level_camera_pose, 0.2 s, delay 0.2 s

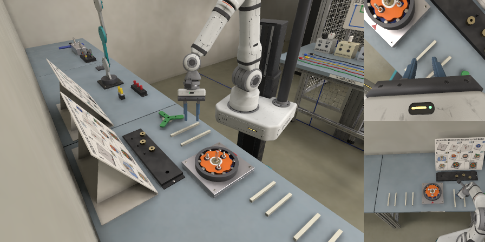R 18 518 778, -3 92 -38, -100 0 8, 36. Camera 619, -3 56 82, 100 4 0
R505630444497592462400500508036

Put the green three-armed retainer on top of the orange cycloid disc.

R488630463487585449403500525036
